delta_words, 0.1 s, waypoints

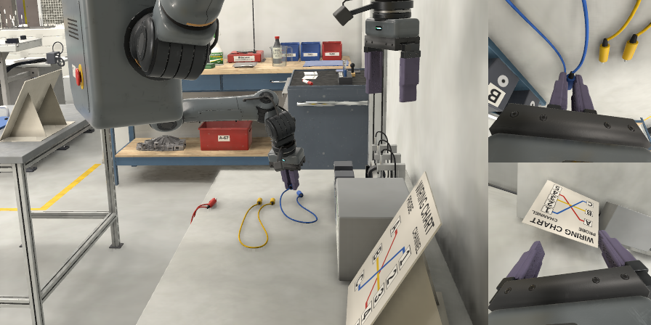R 246 190 1157, 0 100 0, -37 0 93, 94. L 122 586 1916, 17 93 34, -89 0 45, 13. Base. Camera 643, -1 26 97, 100 3 0

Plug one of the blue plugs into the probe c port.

R left 1 L right 5 near 25 cw 14 close 13 B500500500
